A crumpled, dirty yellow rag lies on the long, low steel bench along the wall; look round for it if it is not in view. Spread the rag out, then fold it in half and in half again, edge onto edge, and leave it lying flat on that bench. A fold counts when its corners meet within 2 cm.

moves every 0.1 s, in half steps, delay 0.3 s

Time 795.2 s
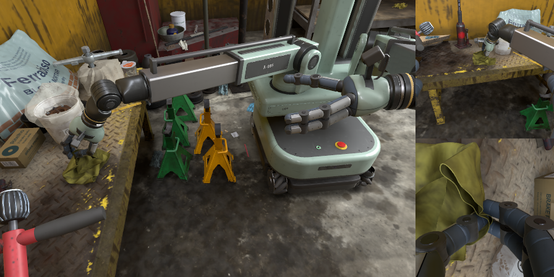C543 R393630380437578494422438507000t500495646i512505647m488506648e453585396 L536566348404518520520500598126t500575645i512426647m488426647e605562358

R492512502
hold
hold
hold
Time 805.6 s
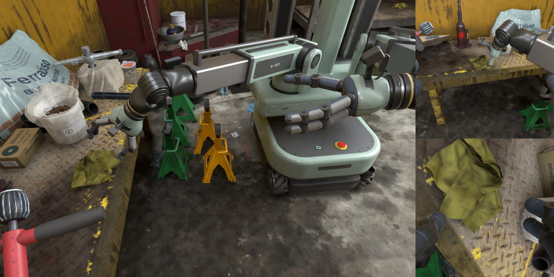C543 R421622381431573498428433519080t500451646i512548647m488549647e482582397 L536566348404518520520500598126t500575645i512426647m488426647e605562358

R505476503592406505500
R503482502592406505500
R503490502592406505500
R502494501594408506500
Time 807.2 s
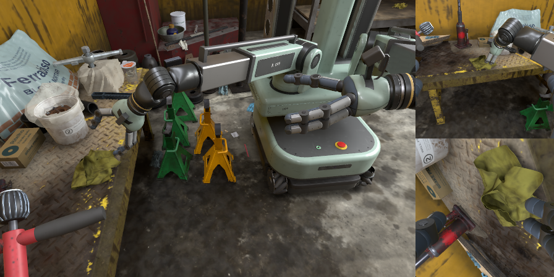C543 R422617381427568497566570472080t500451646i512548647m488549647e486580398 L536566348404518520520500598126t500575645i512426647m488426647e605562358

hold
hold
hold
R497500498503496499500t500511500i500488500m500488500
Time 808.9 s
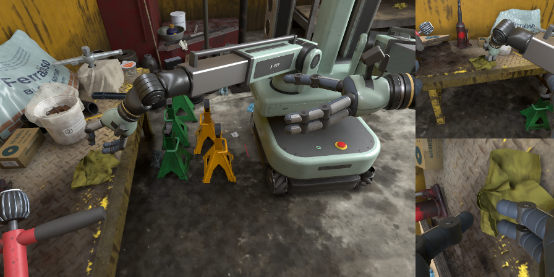C543 R416620378428570497568571515020t500482644i512519645m488519645e479582395 L536566348404518520520500598126t500575645i512426647m488426647e605562358

R484506491508492498500t500497501i500501501m500500501
R486506492507492500500
R486506492505492499500
R486506492505492499500
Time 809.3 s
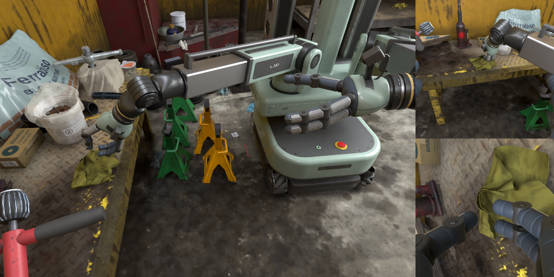C543 R413622376430571497569569521013t500486643i512515645m488516645e476582394 L536566348404518520520500598126t500575645i512426647m488426647e605562358

R487506490506492497500i500501500
R487506490508494498500
R484506491508494498500
R486504492505494499500
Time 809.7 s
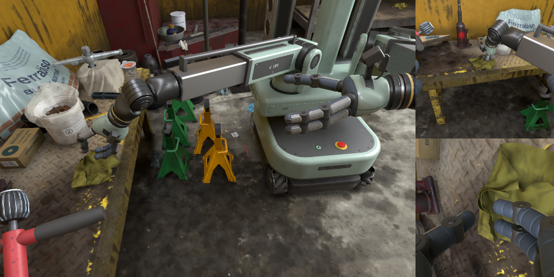C543 R411624375431572496569568527018t500482645i512517647m488517647e473583392 L536566348404518520520500598126t500575645i512426647m488426647e605562358

R490502494504494498500
R495500497503496499500
hold
hold
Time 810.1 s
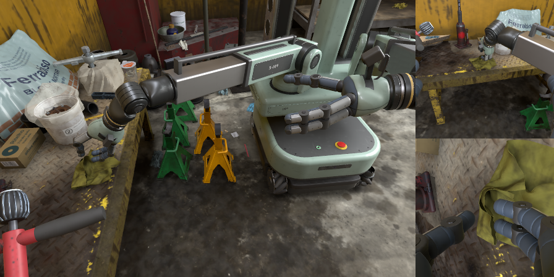C543 R408625373432573497569565532019t500481645i512517647m488517647e470584390 L536566348404518520520500598126t500575645i512426647m488426647e605562358

hold
R496506500
R488516500
R483522502
R481522501
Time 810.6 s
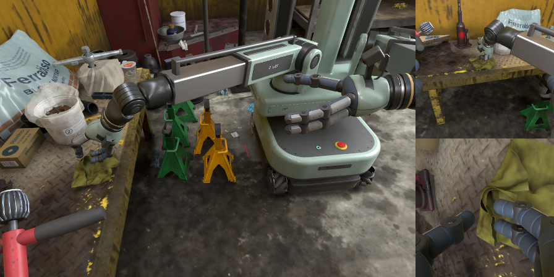C543 R407626373432573497568565534019t500481645i512517647m488517647e469584390 L536566348404518520520500598126t500575645i512426647m488426647e605562358

R481520501
R482516499
R487512499
R489510498
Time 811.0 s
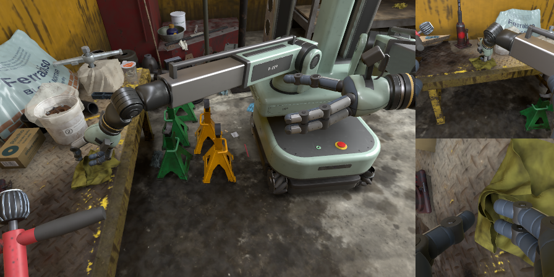C543 R405629373432573497568565534019t500481645i512517647m488517647e466587390 L536566348404518520520500598126t500575645i512426647m488426647e605562358

hold
R497502501
hold
hold
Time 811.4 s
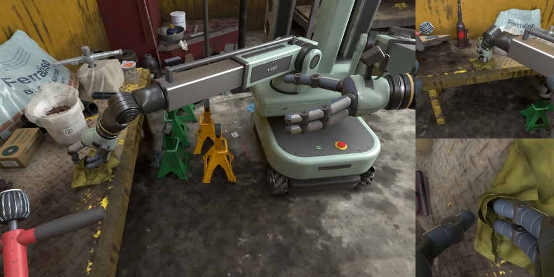C543 R402632373432573497568565534019t500481645i512517647m488517647e464589390 L536566348404518520520500598126t500575645i512426647m488426647e605562358

hold
Rt500504500i500495500m500495500
hold
Rt500504500i500495500m500495500
Rt500504500i500495500m500494500
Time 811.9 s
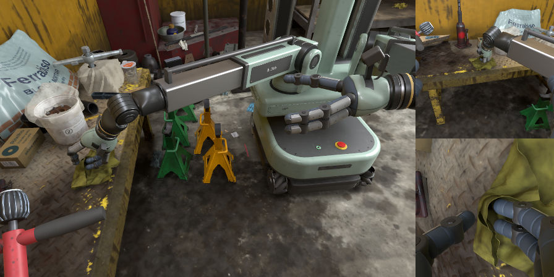C543 R402633373432573497568565534019t500481645i512517647m488517647e463590390 L536566348404518520520500598126t500575645i512426647m488426647e605562358

Rt500504500i500495500m500495500
Rt500504500i500495500m500494500
Rt500504501i500494500m500494500
Rt500504501i500494500m500494500
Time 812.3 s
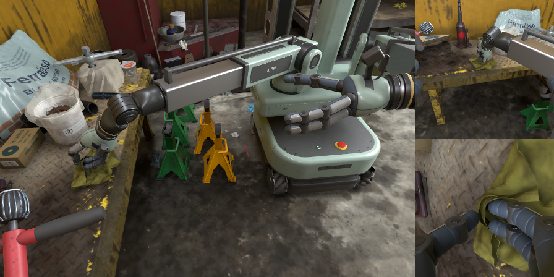C543 R402633373432573497568565534007t500486645i512511647m488511647e463590390 L536566348404518520520500598126t500575645i512426647m488426647e605562358

Rt500505500i500494500m500494500
Rt500506500i500494500
Rt500507499m500496499
Rt500504498i500497498
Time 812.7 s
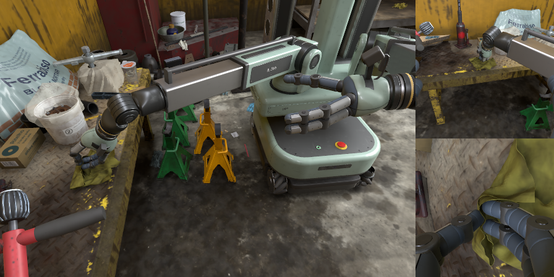C543 R402632373432573497568565534000t500491646i512505647m488504647e463590390 L536566348404518520520500598126t500575645i512426647m488426647e605562358

Rt500512494i500490495m500490495
Rt500520490i500484492m500484492
Rt500524486i500480490m500480489
hold
Rm500481490
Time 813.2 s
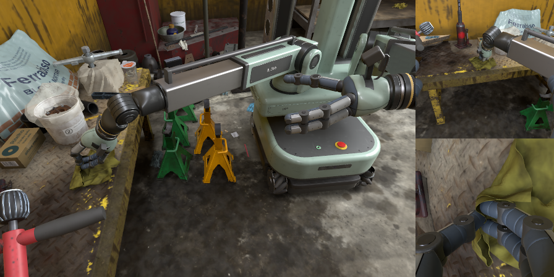C543 R402632373432573497568565534000t500492646i512503647m488503648e463590390 L536566348404518520520500598126t500575645i512426647m488426647e605562358

hold
hold
hold
hold
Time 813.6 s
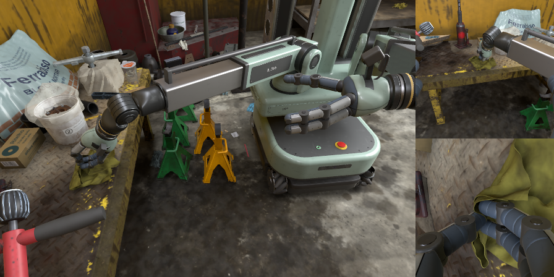C543 R402632373432573497568565534000t500494646i512502647m488501647e463590390 L536566348404518520520500598126t500575645i512426647m488426647e605562358

hold
hold
hold
hold
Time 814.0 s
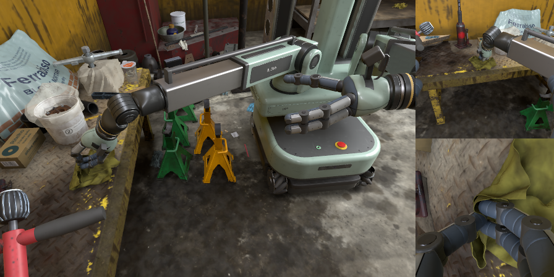C543 R402633373432573496568565534000t500494646i512502647m488501647e463590390 L536566348404518520520500598126t500575645i512426647m488426647e605562358

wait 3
R498490499
R496482500
R494476499
R496476500
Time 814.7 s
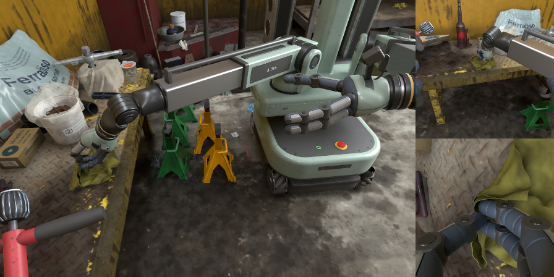C543 R402632373432573497568565534000t500494646i512502647m488501647e463590390 L536566348404518520520500598126t500575645i512426647m488426647e605562358

R496482500
hold
R500492500
hold
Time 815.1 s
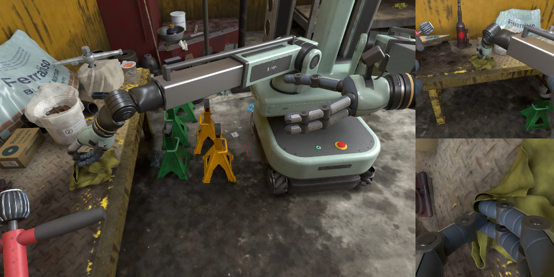C543 R401629373432573497568565534000t500494646i512502647m488501647e462587390 L536566348404518520520500598126t500575645i512426647m488426647e605562358

hold
hold
Rt500520489i500485492m500486492
Rt500507494i500497496m500498496
Rt500492499i500512499m500513499
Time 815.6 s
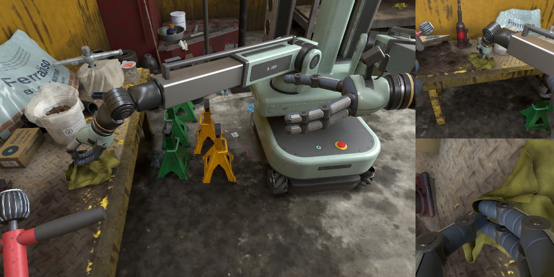C543 R401629373432573497568565534000t500494646i512502647m488501647e462586390 L536566348404518520520500598126t500575645i512426647m488426647e605562358

Rt500486500i500516500m500517500
Rt500485501i500517501m500518501
Rt500491501i500510501m500510501
Rt500497500i500504500
Rm500499500
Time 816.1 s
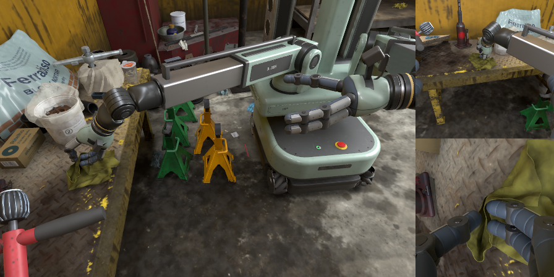C543 R401629373432573497568565534011t500485645i512513646m488513646e462586390 L536566348404518520520500598126t500575645i512426647m488426647e605562358

Ri500499500m500499500
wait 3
R502502501
R501506503
R498512503
R494512503
R490512501
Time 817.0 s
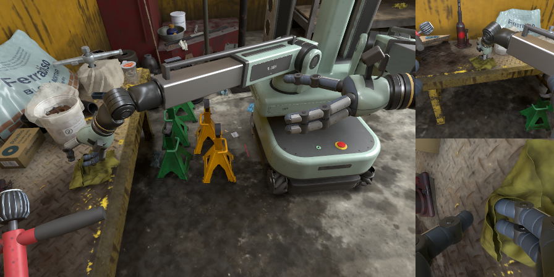C543 R401629373432573497568565534022t500480645i512519647m488519647e462587390 L536566348404518520520500598126t500575645i512426647m488426647e605562358

R487512499
hold
hold
hold
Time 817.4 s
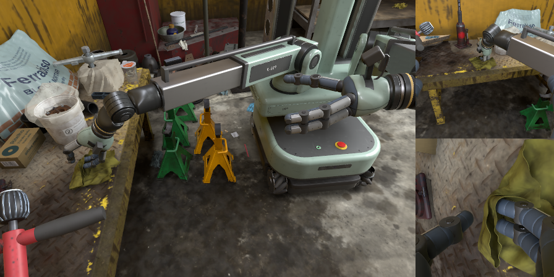C543 R399631373432573497568565534022t500480645i512519647m488519647e461589390 L536566348404518520520500598126t500575645i512426647m488426647e605562358

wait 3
R498500499497500498500
R496502500493500496500
R493504500491500495500
R491504499492498493500
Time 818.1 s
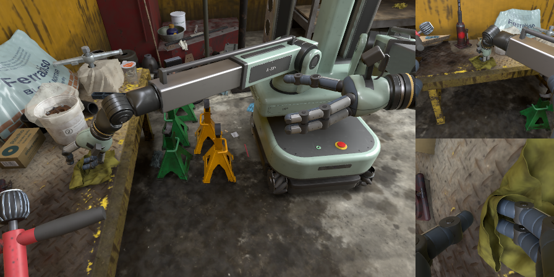C543 R398632373432573497568565534022t500480645i512519647m488519647e460590390 L536566348404518520520500598126t500575645i512426647m488426647e605562358

R491504499492498493500
R491504499492498493500
hold
hold
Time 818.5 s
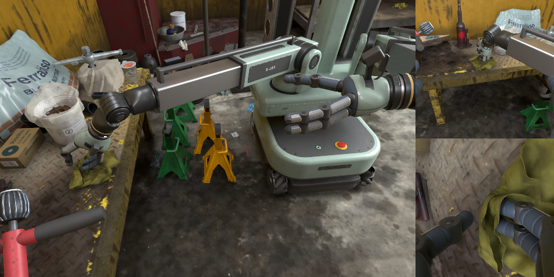C543 R397634373435575493570564532022t500480645i512519647m488519647e458590391 L536566348404518520520500598126t500575645i512426647m488426647e605562358

hold
hold
Rt500505500i500494500m500495500
R500498500
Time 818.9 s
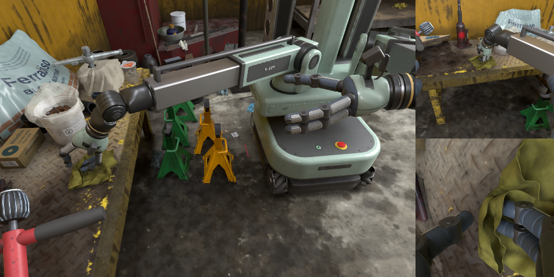C543 R396635372437577490572563530022t500480645i512519647m488519647e456590392 L536566348404518520520500598126t500575645i512426647m488426647e605562358

Rt500505500i500494500m500494500
R498500499t500505500i500494500m500494500
Rt500505500i500494500m500494500
R498500499t500505500i500494500m500494500
Rt500505500i500494500m500494500
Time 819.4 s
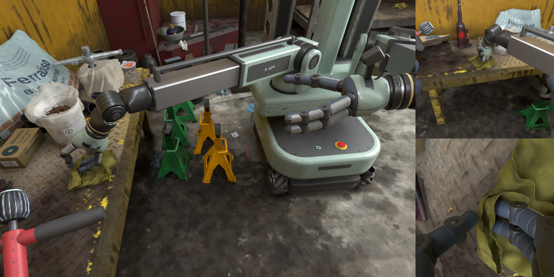C543 R396635372437577490572563530012t500485645i512513647m488514647e455590392 L536566348404518520520500598126t500575645i512426647m488426647e605562358

Rt500505500i500494500m500494500
R501498498t500505500i500494499m500494499
Rt500505500i500494499m500494499
Rt500506499
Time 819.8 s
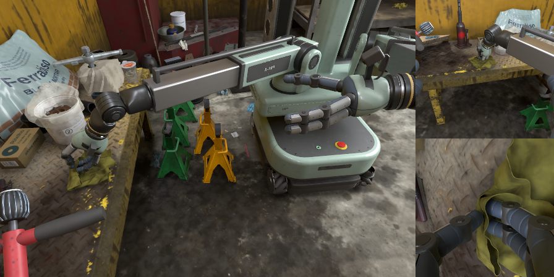C543 R396635372437577490572563530000t500491645i512506647m488507647e455590392 L536566348404518520520500598126t500575645i512426647m488426647e605562358

Rt500506498i500495498m500495498
R500496500t500514493i500488494m500487494
Rt500522488i500482491m500481491
Rt500523487i500481490m500480490
Rt500523487
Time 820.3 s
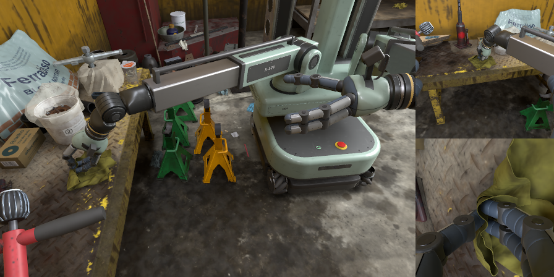C543 R396635372437577490572563530000t500492647i512504648m488506648e455590392 L536566348404518520520500598126t500575645i512426647m488426647e605562358

hold
hold
hold
hold
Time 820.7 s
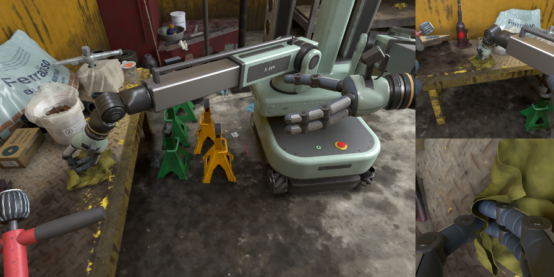C543 R395635372437577490572563530000t500493646i512502647m488505648e455590392 L536566348404518520520500598126t500575645i512426647m488426647e605562358

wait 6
R502488501
R503478502
R505470503
R505466503
R505466503
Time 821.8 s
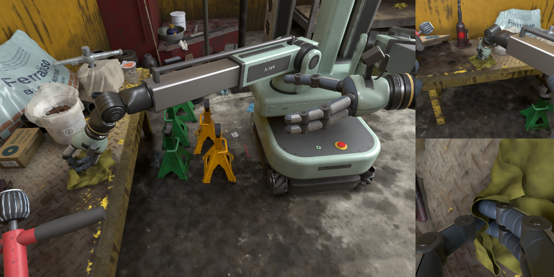C543 R395635372437577490572563530000t500493646i512502647m488504648e455590392 L536566348404518520520500598126t500575645i512426647m488426647e605562358

R505466503
R505466503
R503468502
R504468500
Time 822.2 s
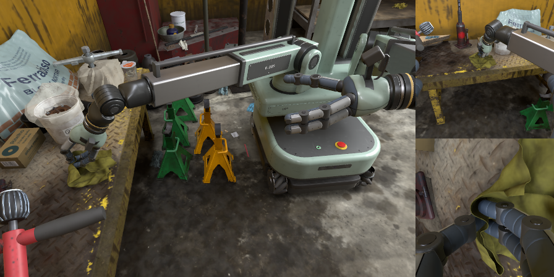C543 R396630373437577490572563530000t500494646i512502647m488504648e456586392 L536566348404518520520500598126t500575645i512426647m488426647e605562358

R504468500
R506466501
R505468503
R503476502
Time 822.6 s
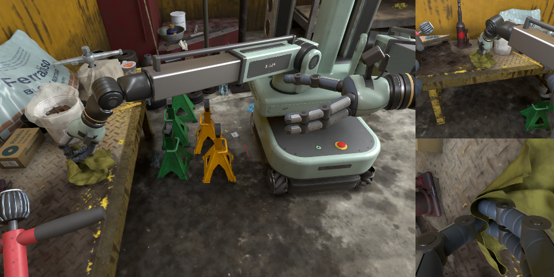C543 R397625373437577490572563530000t500494646i512502647m488504648e456582393 L536566348404518520520500598126t500575645i512426647m488426647e605562358

hold
hold
hold
hold
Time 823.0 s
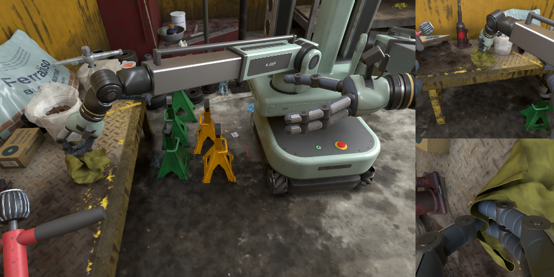C543 R397621373437577490572563530000t500494646i512502647m488504648e457578393 L536566348404518520520500598126t500575645i512426647m488426647e605562358

hold
hold
hold
hold
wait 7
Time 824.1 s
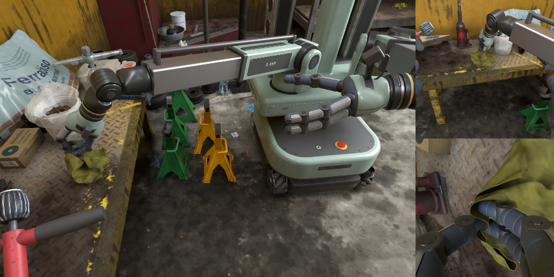C543 R397620373437577490572563530000t500494646i512502647m488504648e457577393 L536566348404518520520500598126t500575645i512426647m488426647e605562358

R501496505495506497500
R503494511490514494500
R503494515486518492500
R503492515486520492500
R502494517486520492500
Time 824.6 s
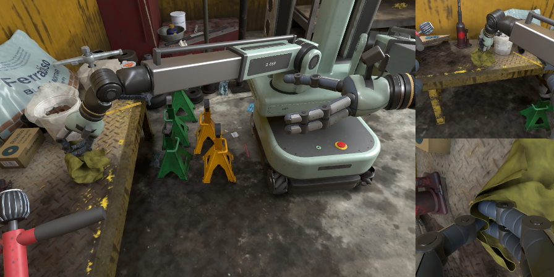C543 R397620373437577490572563529000t500494646i512502647m488504648e457577393 L536566348404518520520500598126t500575645i512426647m488426647e605562358

R504494516486522492500
R504494516486522492500
R504494516486522492500
R503494515484520491500
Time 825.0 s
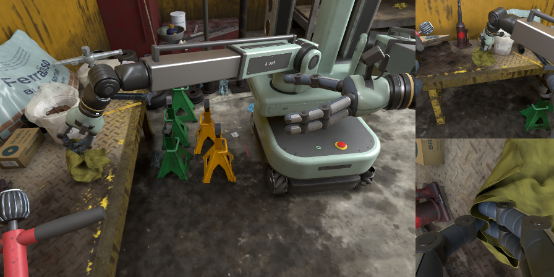C543 R398620376440579491577561516000t500494646i512502647m488504648e455576395 L536566348404518520520500598126t500575645i512426647m488426647e605562358

R502494517484520491500
R502494517484520491500
R503494518487522490500
R503494518487522490500
